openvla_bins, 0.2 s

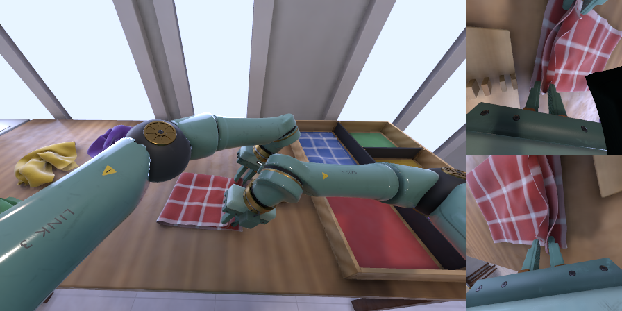R -8 171 415, -46 62 63, 88 38 28, 18. L 24 77 518, -47 67 57, -88 -40 -25, 16. Base. Head 0 42. Camera 430, 0 -74 -67

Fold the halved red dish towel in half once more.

128 128 128 128 128 128 41 128 128 128 128 128 128 38 128 128 128 128 128
